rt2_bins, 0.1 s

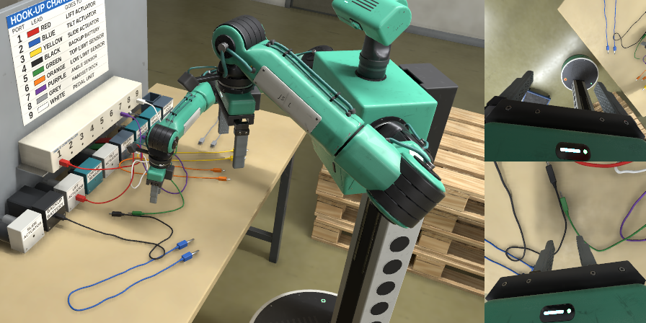R 585 -198 898, 10 -4 -99, -36 -93 0, 40. L 505 319 1403, 0 0 -100, 0 -100 0, 110. Base. Camera 753 1182 1968, -25 -79 -56, -96 25 8

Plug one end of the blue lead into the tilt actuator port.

0 127 130 128 128 128 139 182 128 128 128 128 128 128 0 128 128 128
